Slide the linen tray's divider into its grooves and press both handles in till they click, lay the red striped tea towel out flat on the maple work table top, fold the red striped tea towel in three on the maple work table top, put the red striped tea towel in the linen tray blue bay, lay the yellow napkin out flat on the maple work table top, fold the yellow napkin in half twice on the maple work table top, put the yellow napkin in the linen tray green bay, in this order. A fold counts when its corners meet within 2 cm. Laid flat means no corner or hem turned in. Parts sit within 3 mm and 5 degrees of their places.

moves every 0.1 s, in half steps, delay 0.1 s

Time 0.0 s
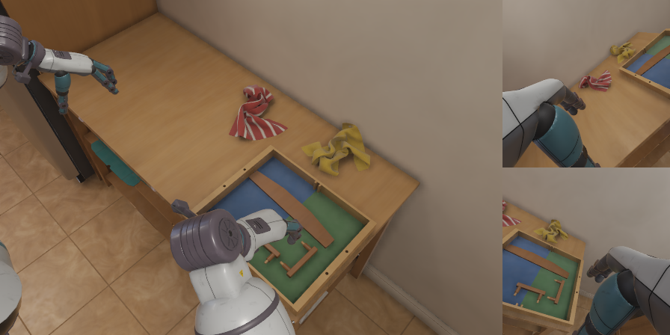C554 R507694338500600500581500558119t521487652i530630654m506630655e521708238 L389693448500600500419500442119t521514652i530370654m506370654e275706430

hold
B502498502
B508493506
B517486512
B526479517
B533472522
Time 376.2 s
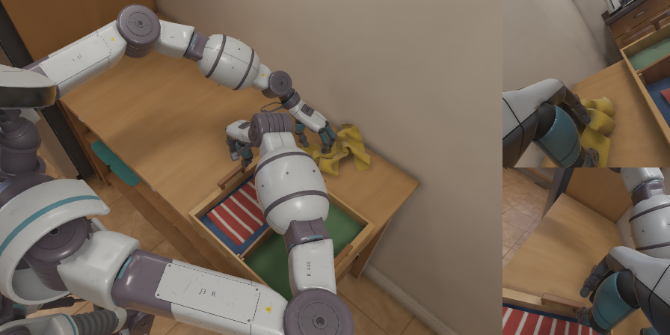C554 R493731428500600500448500585019t521539653i529578654m506578655e531681296 L553768470522597489413524542046t521475653i530409655m506408654e420670490

L494500502491500484500
L494500500489500478500
L494502502488500477500
L494504502489500478500
L497506503491500482500
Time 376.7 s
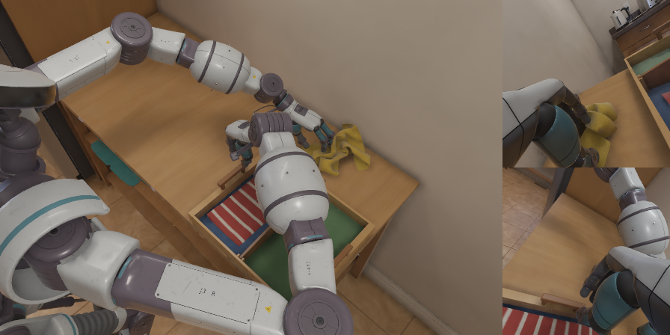C554 R493731428500600500448500585019t521539653i529578654m506578655e531681296 L553767469536592483417540540047t521475653i530408655m506408654e411681497

L498508501493500488500
L500510500
L500508500
L496506501
L491506504t500501500
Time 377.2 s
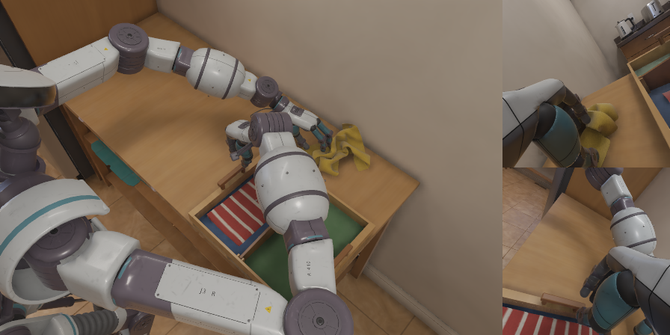C554 R493731428500600500448500585019t521539653i529578654m506578655e531681296 L553768470542588479420547538046t521475653i530408655m506408654e406692499

L481506507
L475504512t500503501
L469504515t500504501
L469504515t500505501
L467506515500500500500t500506501
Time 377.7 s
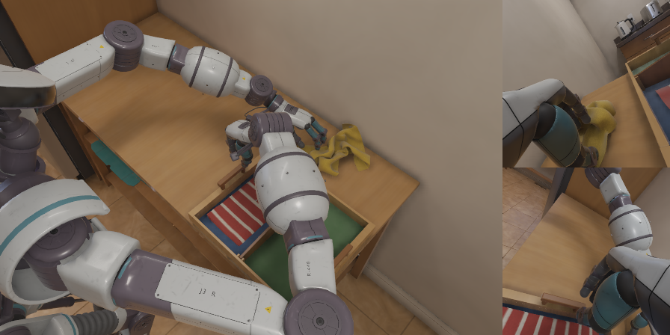C554 R493731428500600500448500585019t521539653i529578654m506578655e531681296 L548769472542588479420547538044t522472653i530408655m506408654e402692502

L467506515
L467506515t499507501
L468506517t499508500
L468504517t499508500
L468504517t499509500
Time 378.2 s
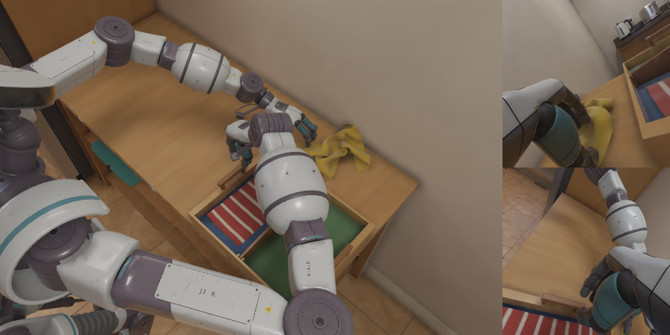C554 R493731427500600500448500585019t521539653i529578654m506578655e531681296 L540769476543588480420547538045t521473653i530408655m506408654e394691506

L469504515
L472506516t500507501
L477506512
L485506510
L491506506
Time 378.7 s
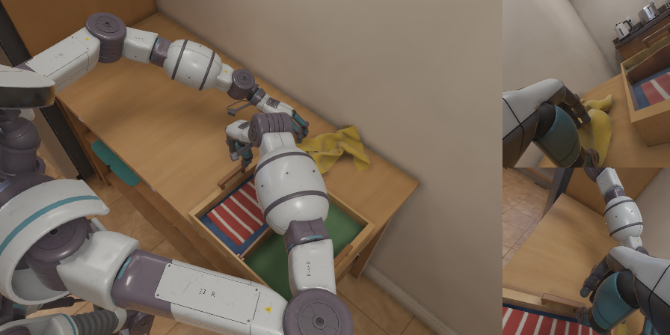C554 R493731428500600500448500585019t521539653i529578654m506578655e531681296 L533768479543588480420547538047t521476653i530408655m506408654e387690510

hold
hold
hold
L500508500501500504500t500502500
L500508500503500507500
L499508498507500512500
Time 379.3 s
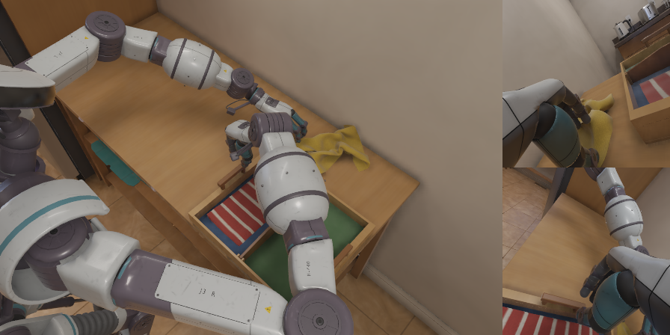C554 R493731428500600500448500585019t521539653i529578654m506578655e531681297 L532769480540589480419545539046t521475653i530408655m506408654e388688510

L499508498509500518500t500502501i500501500m500501500
L500508500511500522500t500499501i500503500
L498510501512500523500t501496500i500505500m500502500
L496510501512500523500t501493499i500507499m500504499
L497508503512500523500t501496499
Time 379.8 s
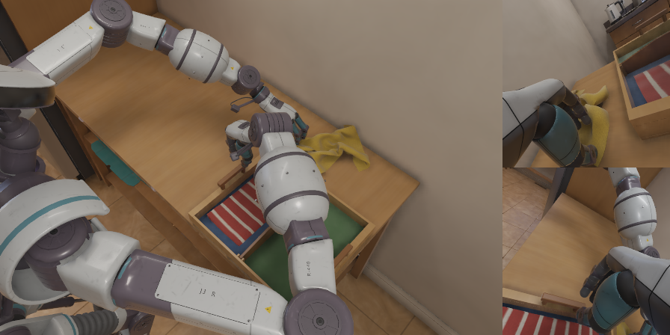C554 R493731427500600500448500585019t521539653i529578654m506578655e531681297 L531771480525596488413527542035t521467652i530413655m506410654e399670505

L499508503512500523500t500501500i500502499m500502500
L498506501512500523500t500507501i500497500m500499500e556440456
L498506501512500523500t499510502i500495501m500498501e548454459
L499508503511500522500t500510502i500495501
L498508501509500518500t500508502e534480471
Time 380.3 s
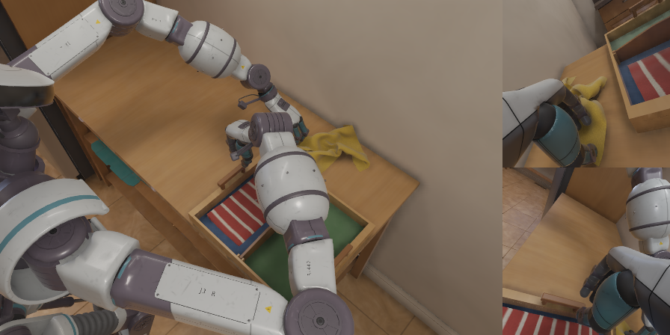C554 R493731427500600500448500585019t521539653i529578654m506578655e530680296 L530772481506600497410506543037t521468652i530411655m506411654e411657495

L498508501507500512500t500509501
Lt500508501
L498506501
Lt500501500
Lt500499500
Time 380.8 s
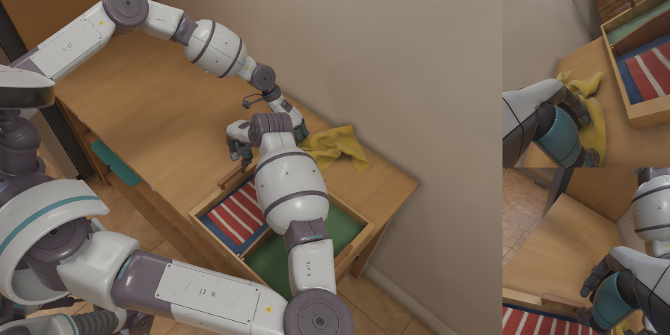C554 R493731427500600500448500585019t521539653i529578654m506578655e531681297 L530772481500600500410500543046t521477654i530410655m506411654e414655493

hold
L500506500497500499500t500498500i500501500
L500508500497500497500
L499508498498500494500e487520516
Re500494500 Lt500492498i500504499m500502499
Lt501485498i500508499m500505499e490520513
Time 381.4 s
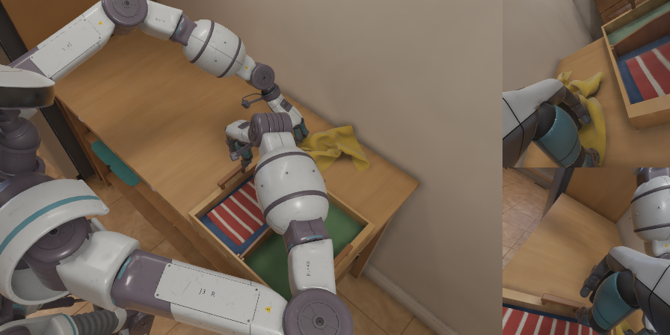C554 R493731428500600500448500585019t521539653i529578654m506578655e531681297 L529772481501600499410502543045t521476654i530410655m506411654e413656494

Lt502481497i500511498m500506499
Lm500505499
Lt499505501i500497501m500499501
Lt499510502m500498501
Lt499513503
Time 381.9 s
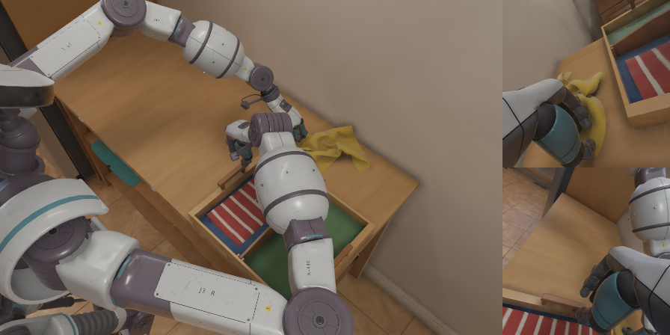C554 R493731428500600500448500585019t521539653i529578654m506578655e530680296 L529773481502600499410502543021t522460651i530420653m506416653e412658495

Lt499513503e496510506
L500506500t500505501
Lt500498500i500503500m500502500e492514507
R501500502 Lt500492499i500507499m500503500
Lt501485496i500511497m500506498e493518509
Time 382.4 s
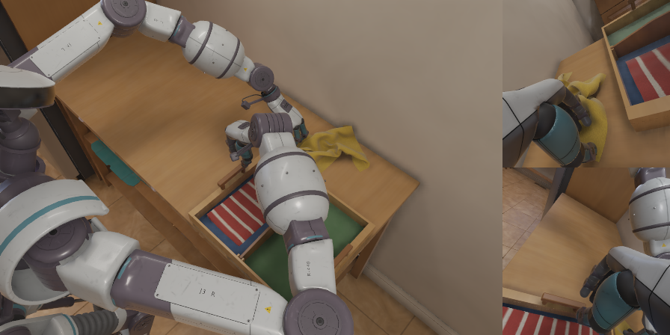C554 R493731427500600500448500585019t521539653i529578654m506578655e531680296 L530772481502600499410502543030t522465652i530415655m506415654e411659496

Lt501482495i500512497m500507498
Lt501487497i500507498
L504502499t500497500i500502500m500502500
Lt498517505i500490503m500496503
Li500488503m500494503
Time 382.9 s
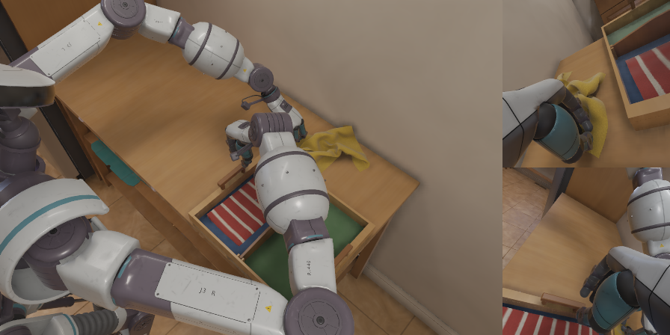C554 R493731428500600500448500585019t521539653i529578654m506578655e531680296 L530773481503600499410503543003t523449649i530428652m506423652e410660497

Li500490503m500496503
Lt499511503i500497502e496512506
Lt500504501i500503500m500503500
Lt500498500i500503499m500502499e494514507
L500508500t501492499i500506498m500504499
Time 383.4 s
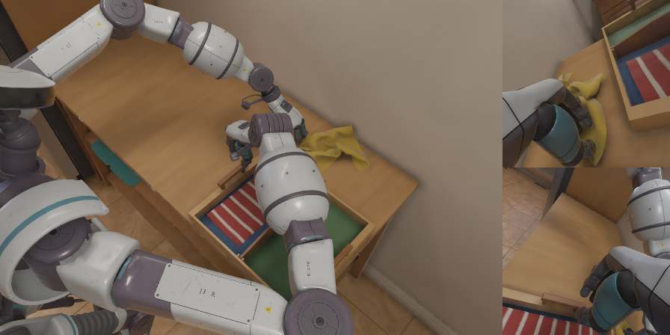C554 R493731427500600500448500585019t521539653i529578654m506578655e531680296 L530772480503600499410503543022t521461653i530418655m506419655e410661497

Lt501488497i500507498m500504498
hold
Lt501490497i500506498m500504498
Lt501492498i500505498e495510504
L502502499m500503500
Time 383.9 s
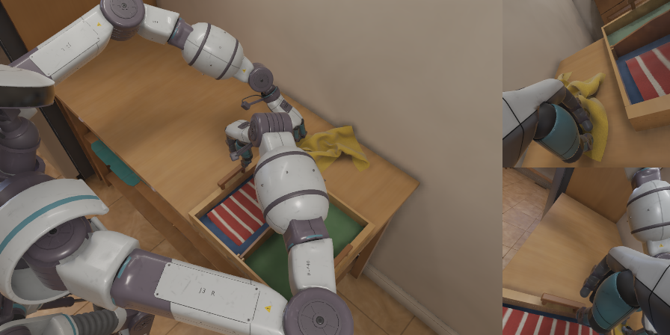C554 R493731428500600500448500585019t521539653i529578654m506578655e531680296 L530773481503600499410503543003t522449650i530427653m506425653e410662498

Li500502500
Lt500499500
Lt499515504i500496502m500496502
Lt499513504i500495502m500498502e497506503
Lt499510503i500493502m500497502
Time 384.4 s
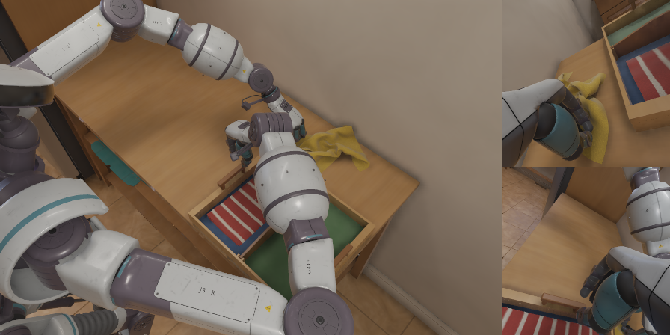C554 R493731428500600500448500585019t521539653i529578654m506578655e530680296 L530773480503600499410503543002t522450650i530428653m506426653e409663498

Lt500496500i500501500m500501500e496514506
Lt501487496i500509497m500504498
Lt502480493i499514496m500506497
Lm500506498
Lt502490496i500506498
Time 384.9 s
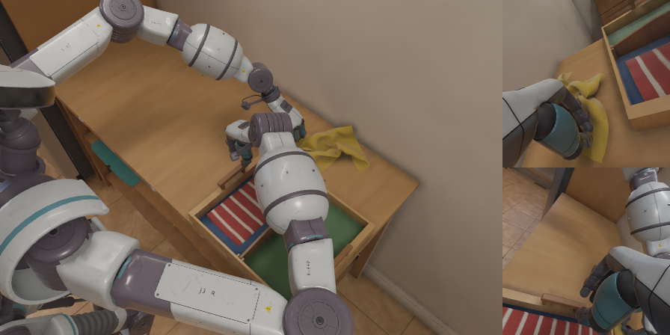C554 R493731428500600500448500585019t521539653i529578654m506578655e531680296 L530773480503600499410503543000t522444649i530430652m506429652e408665499

Lt500511504i500494502m500496503
L502502499t500508504i500498502m500499503
Lt500506504m500501502
Lt500502502i500502501m500503501
Lt500499501i500504500m500505500
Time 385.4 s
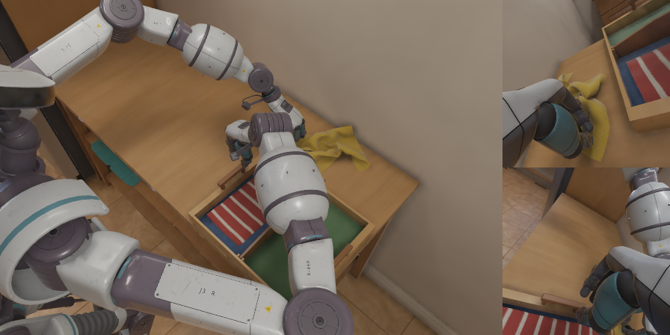C554 R493731428500600500448500585019t521539653i529578654m506578655e531680296 L531772480503600499410503543000t521448652i529428654m506431654e408664499

Lt500498501i500505500m500505500
Lt500498501i500505500m500505500
Lt500497500i500505500m500505500
Li500507500
Li500508499
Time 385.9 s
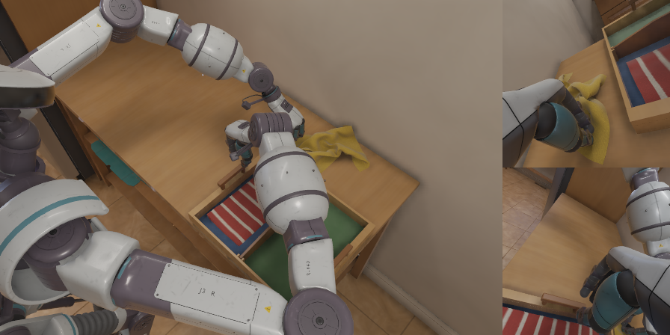C554 R493731427500600500448500585019t521539653i529578654m506578655e531680296 L531772480503600499410503543000t521447654i530432656m506437655e408664499

Lt500493498i500507498m500503499
Lt501484494i499512495m501506497
Lt503475490i499517492m501509495
R503502501t500498500i500502500m500502500 Lt503473489i499517492
R513504506501502502500t500494500i500505500m500506500
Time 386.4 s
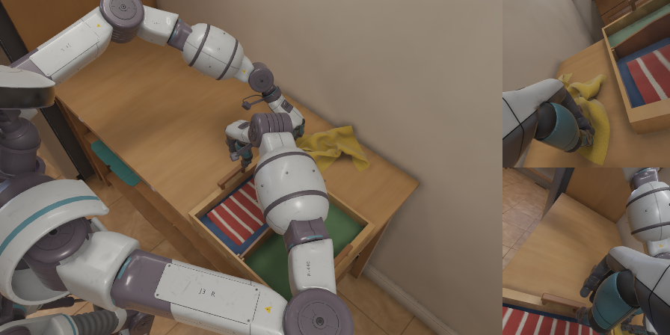C554 R493731427500600500448500585019t521539653i529578654m506578655e531680296 L531772480503600499410503543000t521447654i530436655m506440654e409664499

R529506508503504503500
R553508515508508503500 L501508502
R572512519510510504500 Lt503475490
R586514526513512506500e496508489
R591518528513514506500
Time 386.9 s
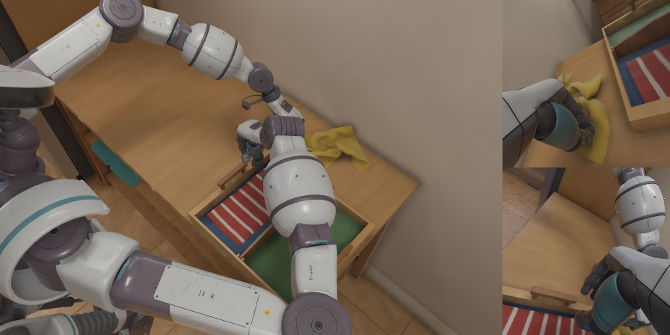C554 R502732430498600504452495588030t521533653i529583654m506583655e530682295 L530772480503600499410503543000t521446653i530435655m506440654e408664499

R593518527515514505500
R592520526513512506500
R597518526515512505500
R597518528515514505500e501514508
R589522529515514505500
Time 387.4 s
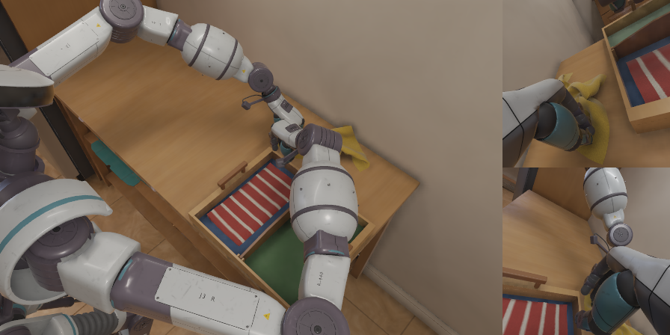C554 R525736437493598516462482591030t521533653i529583654m506583655e529686294 L530772480503600499410503543000t521445653i530435655m506440654e408664499

R578526529515514505500
R561538529515512505500
R552548533517512504500
R540554536516512502500
R537556533516512502500e498534516
